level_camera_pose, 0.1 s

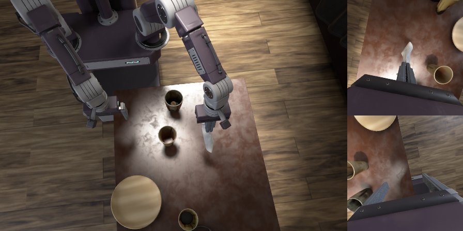R -243 874 302, 0 100 0, -99 0 -11, 110. L 136 877 260, 3 98 -17, -99 1 -14, 2. Camera 1038, 0 94 33, 100 0 0
R439719326500600500401500489110 L534719315503598483401501486002

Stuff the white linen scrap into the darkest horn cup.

R439719325500600500401500489110 L525717325500599488400500500000
